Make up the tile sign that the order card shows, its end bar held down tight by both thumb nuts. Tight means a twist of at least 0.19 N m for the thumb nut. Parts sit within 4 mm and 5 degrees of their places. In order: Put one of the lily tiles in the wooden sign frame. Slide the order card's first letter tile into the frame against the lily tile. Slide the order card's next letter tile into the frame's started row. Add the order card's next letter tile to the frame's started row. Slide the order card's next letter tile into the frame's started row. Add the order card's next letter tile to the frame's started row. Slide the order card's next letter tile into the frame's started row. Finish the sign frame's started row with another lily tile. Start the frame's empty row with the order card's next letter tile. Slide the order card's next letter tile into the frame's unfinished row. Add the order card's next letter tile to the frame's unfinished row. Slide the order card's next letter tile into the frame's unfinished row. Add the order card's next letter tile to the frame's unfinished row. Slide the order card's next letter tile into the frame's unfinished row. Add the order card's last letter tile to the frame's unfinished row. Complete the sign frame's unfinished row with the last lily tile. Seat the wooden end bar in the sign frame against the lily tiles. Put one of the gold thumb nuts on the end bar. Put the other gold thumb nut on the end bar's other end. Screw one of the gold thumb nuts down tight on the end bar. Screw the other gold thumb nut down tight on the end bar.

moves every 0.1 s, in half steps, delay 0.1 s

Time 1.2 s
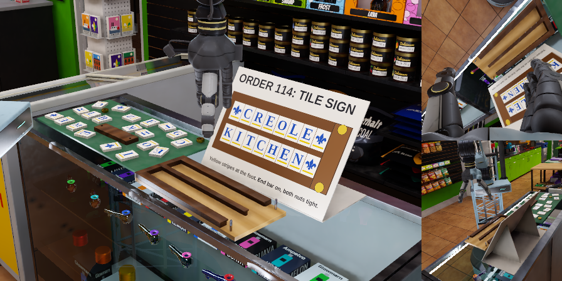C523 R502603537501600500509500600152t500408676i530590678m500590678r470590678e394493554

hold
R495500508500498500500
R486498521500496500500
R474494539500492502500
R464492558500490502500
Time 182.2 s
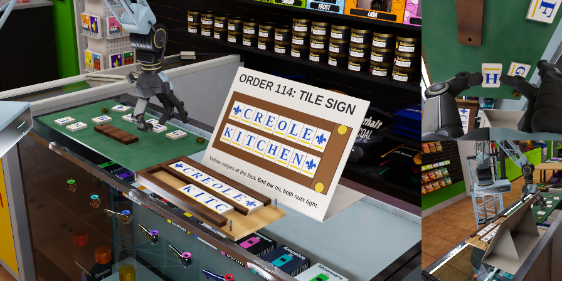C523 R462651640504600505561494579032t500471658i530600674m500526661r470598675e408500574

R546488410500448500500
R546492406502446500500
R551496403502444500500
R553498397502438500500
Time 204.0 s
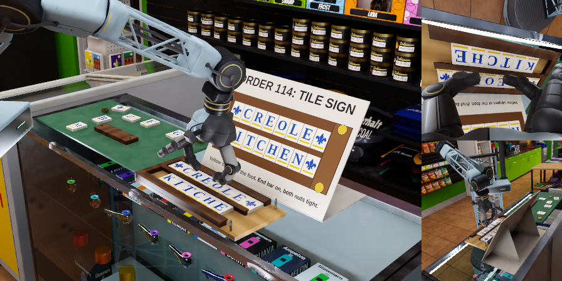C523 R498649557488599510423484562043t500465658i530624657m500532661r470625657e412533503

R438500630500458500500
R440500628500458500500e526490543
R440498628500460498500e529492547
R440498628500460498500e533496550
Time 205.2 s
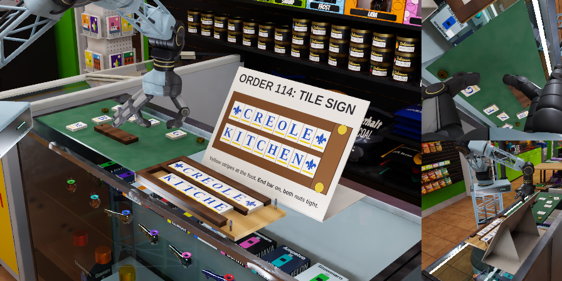C523 R462648635489599497402489482043t500465658i530624657m500532661r470625657e432529540

R440500628502460498500e536518598
R440500628502460498500e533520602
R440502628502460498500e531524606
R440506624502460498500e527528607
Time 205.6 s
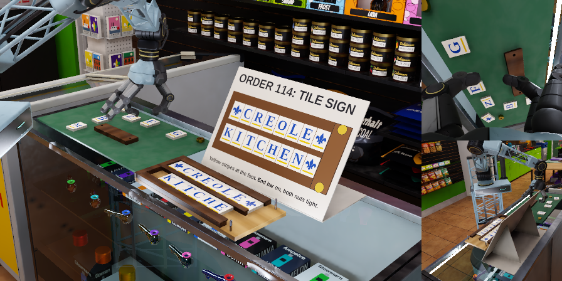C523 R450648661492600495411491455043t500465658i530624657m500532661r470625657e440532560

R446516613502464498500e521530601
R453526598502470498500e518534592
R464530577504476498500
R472532557504480498500
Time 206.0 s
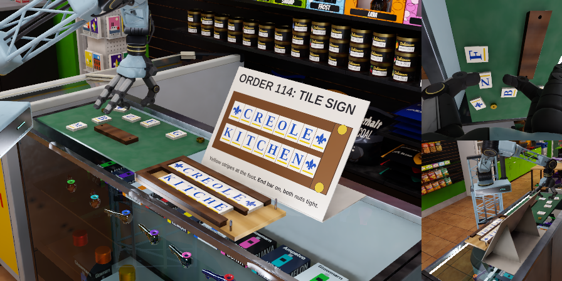C523 R439651685494600494425492434043t500465658i530624657m500532661r470625657e444538582

R482528536502488498500
R490522521502494500500
R495512510
hold
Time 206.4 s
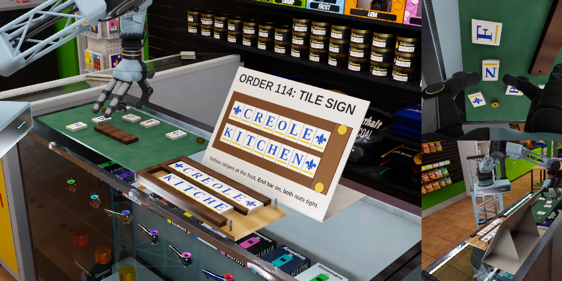C523 R435657694495600494432493427043t500465658i530624657m500532661r470625657e446543591

R500498500500500498500
R500498500
hold
hold
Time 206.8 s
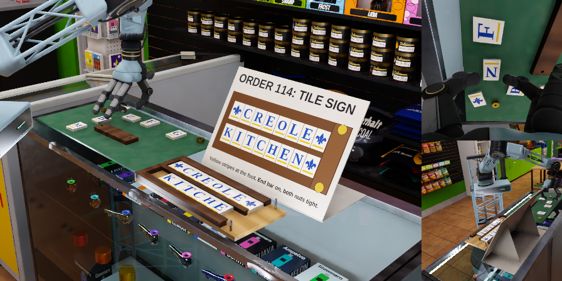C523 R435658694496600495433493426043t500465658i530624657m500532661r470625657e446543591

hold
hold
R500518498
R498536498
R498538498
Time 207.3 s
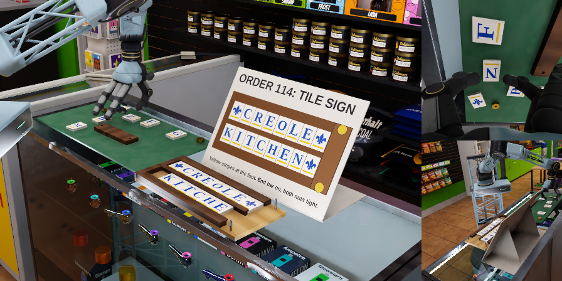C523 R435660694496600495433493426043t500465658i530624657m500532661r470625657e446543592

R500524500
hold
hold
hold
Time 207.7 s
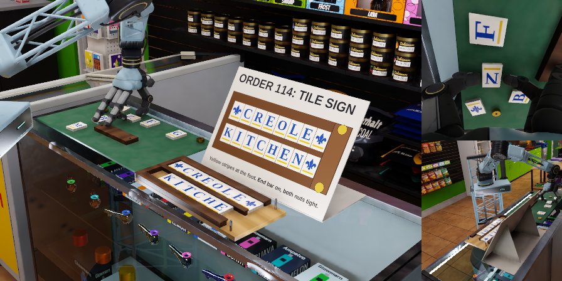C523 R435664694496600495433493426043t500465658i530624657m500532661r470625657e447546593

Rt500505500m500496500
Rt500506500m500494500
Rt500506500
Rt500504500m500494500
Rt500503500m500494500
